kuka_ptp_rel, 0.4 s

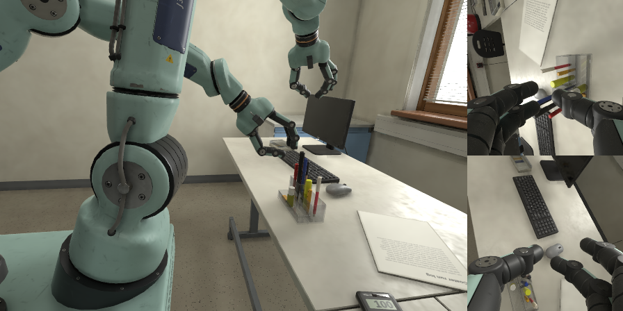R joints 102 -15 48 101 3 39 37, 448 -689 396, 48 -43 -77, -39 -89 25, 30, tips 0 -14 177, 15 59 181, -15 19 178. L joints -73 65 -14 68 41 35 -71, 337 -571 239, -1 -74 -67, 1 67 -74, 17, tips 0 21 177, 15 -18 178, -15 -18 178. Torso joints 425. Camera -314 -298 426, 94 -17 -30, -17 -98 3

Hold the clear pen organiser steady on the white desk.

R: PTP_REL {A1 -0.28, A2 0.30, A3 0.00, A4 0.19, A5 -0.44, A6 -0.46, A7 0.54}
L: PTP_REL {A1 0.14, A2 -0.02, A3 0.21, A4 0.33, A5 0.25, A6 -0.33, A7 -0.29}
SET_torso({t1 -36.1})
